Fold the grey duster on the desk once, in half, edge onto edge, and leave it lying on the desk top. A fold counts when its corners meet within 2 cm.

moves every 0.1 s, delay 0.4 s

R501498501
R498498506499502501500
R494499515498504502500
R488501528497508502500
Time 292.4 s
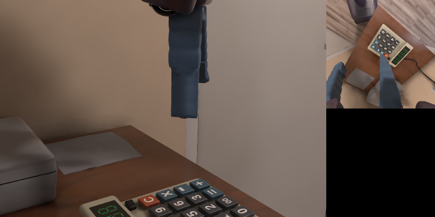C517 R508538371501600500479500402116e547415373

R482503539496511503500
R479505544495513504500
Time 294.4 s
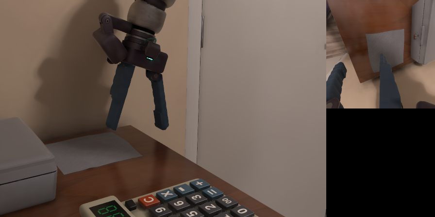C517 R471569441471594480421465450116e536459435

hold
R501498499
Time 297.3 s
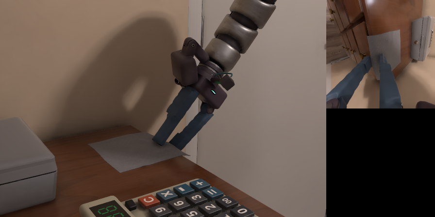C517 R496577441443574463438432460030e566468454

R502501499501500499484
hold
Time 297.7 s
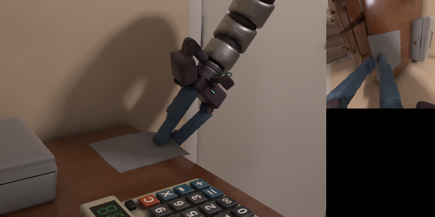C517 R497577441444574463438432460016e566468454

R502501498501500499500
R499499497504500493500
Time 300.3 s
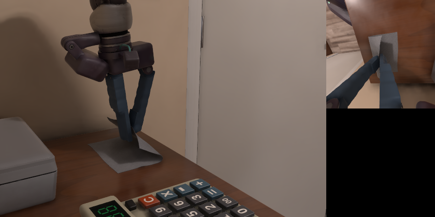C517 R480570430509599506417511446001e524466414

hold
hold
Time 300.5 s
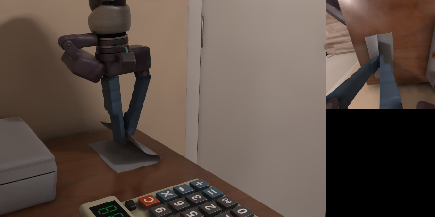C517 R477572428506600504417507445001e524468414

hold
hold
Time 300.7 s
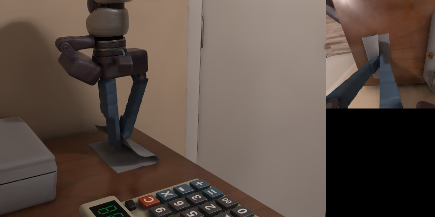C517 R476572427505600503417506445001e524468414

R502499501
hold
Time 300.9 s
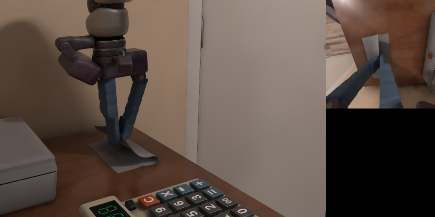C517 R476572427505600503416505445001e524468414

hold
hold
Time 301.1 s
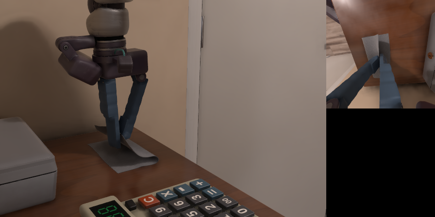C517 R476572427505600502416505445001e524468414

hold
hold
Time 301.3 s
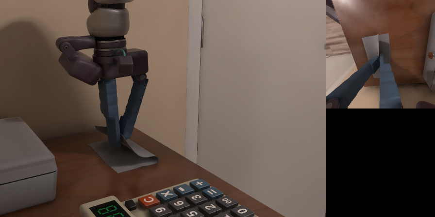C517 R476573428505600502416505445001e524468414

R493503496498500503500
R486507492497500506500
R487507492497500506500
R490504493498500504514
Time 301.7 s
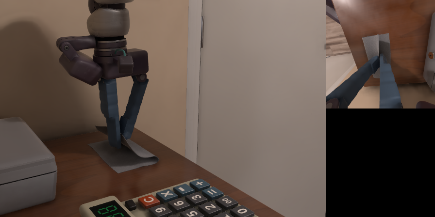C517 R476572428505600502417505445001e524468414

R495501496499500503500
hold
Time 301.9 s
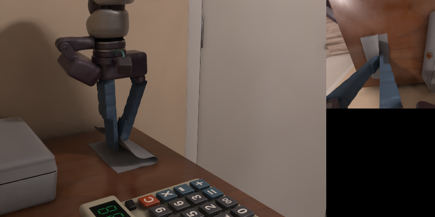C517 R473574426501600500416501445001e524470415

hold
R501499500499500500505
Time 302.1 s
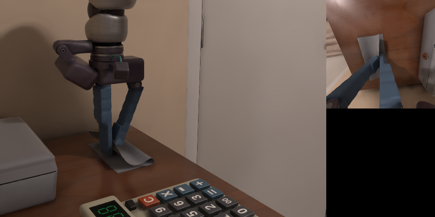C517 R471576425499600498416498445007e524471415

R497497497499500501500
R493495495498500503509
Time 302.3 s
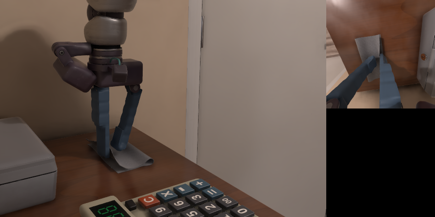C517 R470576424497600498416496445016e524470415

R491490493497500504500
R492486494497500504514
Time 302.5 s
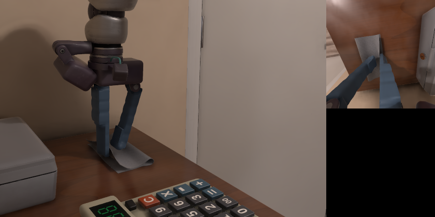C517 R470576424497600498416496445021e524471415

R495477496497500506500
R499468500496500508517
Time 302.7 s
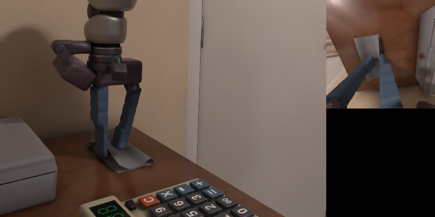C517 R468575423495600496417494445030e524470415

R509460506496500507500
R519460512496500504513
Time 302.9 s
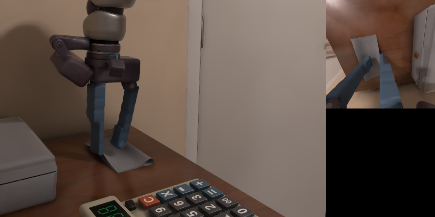C517 R467573422492600494417490445039e525468416

R527465517497500502500
R531472520498500501500
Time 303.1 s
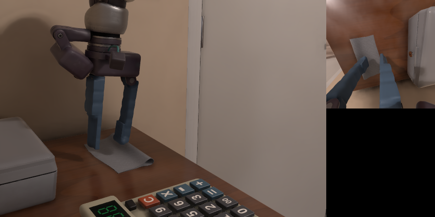C517 R466567422486599492417484446053e527458418

R529481517
R522488513
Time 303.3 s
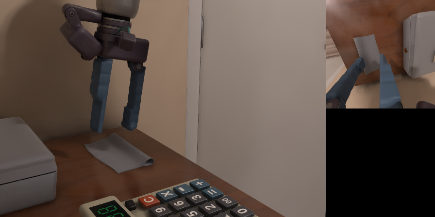C517 R470558424482598489418479446066e531447421

R511495507
R504497502500500499503
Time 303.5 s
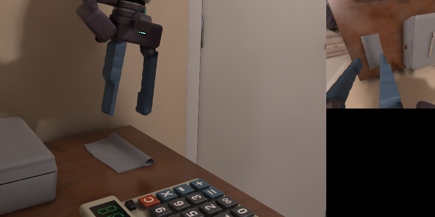C517 R476553428480597488418477447066e536438425

R501498500
hold
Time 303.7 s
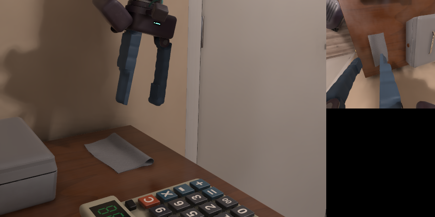C517 R481550431480597487419476447066e540434427

hold
hold
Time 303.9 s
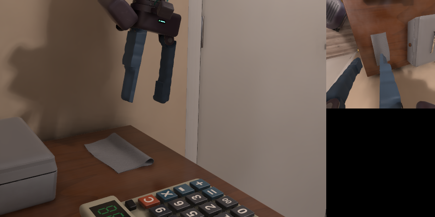C517 R482550432481597487418477447069e540434428

hold
hold
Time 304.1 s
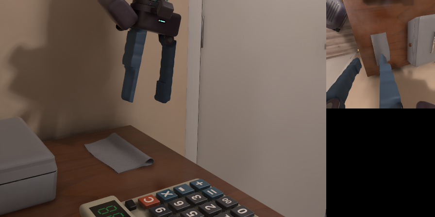C517 R482550432481597487418477447069e540434428

R500498500
hold
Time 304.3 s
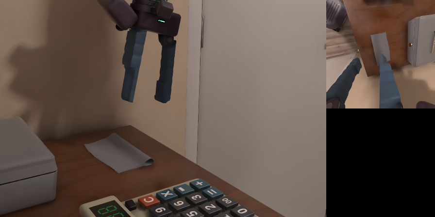C517 R482550432481597487418477447069e540434428

hold
hold
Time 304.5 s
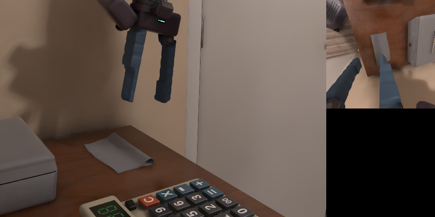C517 R482550432481597487418477447069e540434428

hold
hold
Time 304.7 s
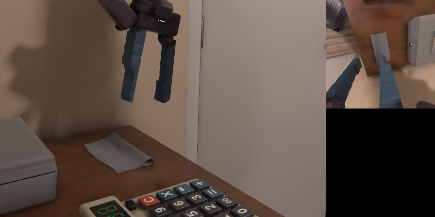C517 R482550432481597487418477447069e540434428

hold
hold
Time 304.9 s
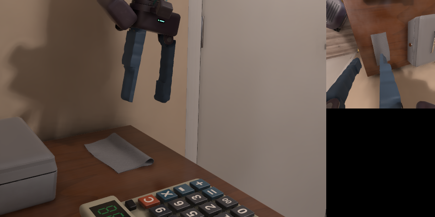C517 R482550432481597487418477447069e540434428

done
